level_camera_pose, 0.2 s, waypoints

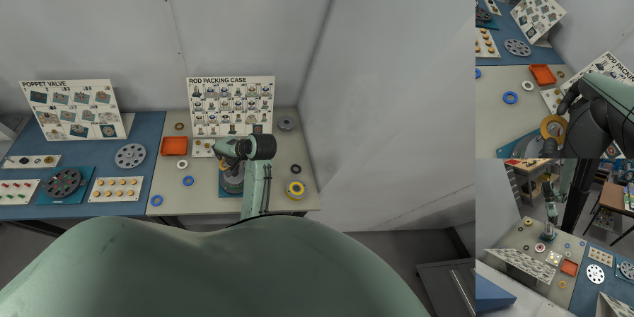R -47 672 393, -7 100 -4, -62 -1 79, 28, tips 22 24 129, 22 88 131, 8 54 77, -13 52 68. Base. Head 34 58. Camera 880, 0 85 53, 100 0 0
R488668348493600496438499579028t500500500i500500500m500500500r500500500 B500500500 E500500

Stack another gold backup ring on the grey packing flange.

R494670352492600495445499584012t500516495i502483494 E499500
